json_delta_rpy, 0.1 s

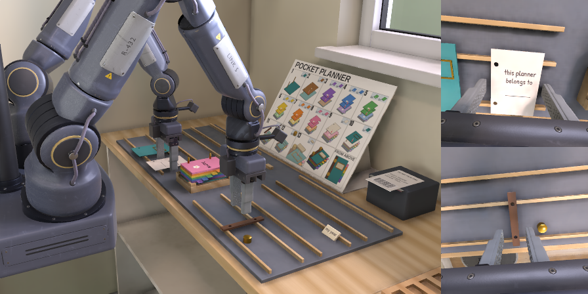R 403 -252 70, 0 0 -100, 1 -100 0, 33. L 399 149 28, -1 0 -100, 0 -100 0, 83. Base. Camera -88 -1059 552, 45 82 -35, 88 -48 1

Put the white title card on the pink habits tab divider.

{"left": {"position": {"x": -0.1, "y": 0.5, "z": 0.1}, "rotation": {"roll": -0.1, "pitch": -0.2, "yaw": 0.0}, "grip": 0.56}}
